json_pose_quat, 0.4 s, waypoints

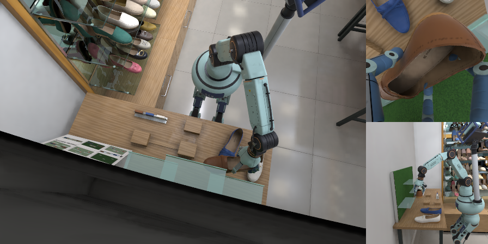R 517 204 254, 24 -7 -97, 92 34 20, 79, tips 0 -51 148, 35 29 147, -39 25 147. Base. Camera 737 -12 1291, -33 -9 -94, -24 97 -1
{"arm": {"position": [0.517, 0.204, 0.254], "rotation": [0.120, 0.573, 0.810, 0.040], "gripper": 0.079, "thumb": [0.000, -0.051, 0.148], "index": [0.035, 0.029, 0.147], "middle": [-0.039, 0.025, 0.147]}, "base": [0.000, 0.000, 0.000]}

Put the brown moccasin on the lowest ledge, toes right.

{"arm": {"position": [0.623, 0.255, 0.233], "rotation": [0.130, 0.672, 0.729, 0.025], "gripper": 0.065, "thumb": [0.000, -0.020, 0.141], "index": [0.029, 0.015, 0.146], "middle": [-0.027, 0.003, 0.142]}}
